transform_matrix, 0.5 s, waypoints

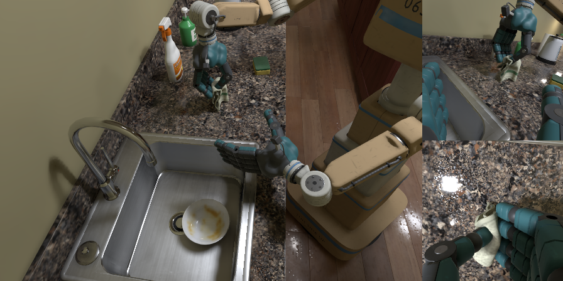R 528 -441 975, 0 9 -100, 76 -65 -6, 3, tips 0 -14 177, 43 16 183, 14 16 183, -14 16 183, -43 16 183. L 596 -168 989, 0 -99 -11, -97 -2 23, 156, tips 0 97 180, 43 -93 183, 14 -93 183, -14 -93 183, -43 -93 183. Camera 974 258 1650, -32 -56 -77, -81 58 -8
right matrix: 0.654 0.757 0.003 0.528 0.753 -0.651 0.095 -0.441 0.074 -0.059 -0.996 0.975; gripper: 0.003; thumb: 0.000 -0.014 0.177; index: 0.043 0.016 0.183; middle: 0.014 0.016 0.183; ring: -0.014 0.016 0.183; little: -0.043 0.016 0.183
left matrix: 0.228 -0.974 -0.002 0.596 -0.107 -0.023 -0.994 -0.168 0.968 0.227 -0.110 0.989; gripper: 0.156; thumb: 0.000 0.097 0.180; index: 0.043 -0.093 0.183; middle: 0.014 -0.093 0.183; ring: -0.014 -0.093 0.183; little: -0.043 -0.093 0.183

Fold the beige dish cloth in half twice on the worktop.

right matrix: 0.657 0.753 -0.016 0.545 0.750 -0.651 0.117 -0.455 0.078 -0.089 -0.993 0.965; gripper: 0.000; thumb: 0.000 -0.001 0.172; index: 0.043 0.009 0.181; middle: 0.014 0.009 0.181; ring: -0.014 0.009 0.181; little: -0.043 0.009 0.181
left matrix: 0.227 -0.974 -0.004 0.595 -0.107 -0.020 -0.994 -0.168 0.968 0.226 -0.108 0.989
